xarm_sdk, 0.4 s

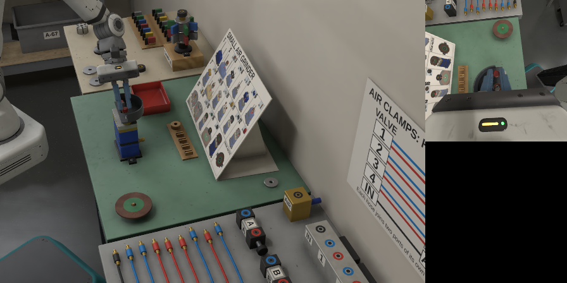R 322 -282 187, -27 -50 -82, -87 48 -1, 14. Base. Camera -528 -1378 1128, 59 52 -62, 67 -74 1
arm.set_servo_cartesian([322.0, -282.1, 187.5, -179.6, -34.9, -119.2])
arm.set_gripper_position(109)
base.move(0.0, 0.0, 0.0)

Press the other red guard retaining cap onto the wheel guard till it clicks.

arm.set_servo_cartesian([322.7, -282.4, 181.3, -179.6, -34.9, -119.5])
arm.set_gripper_position(1)
base.move(0.2, 0.0, 0.0)
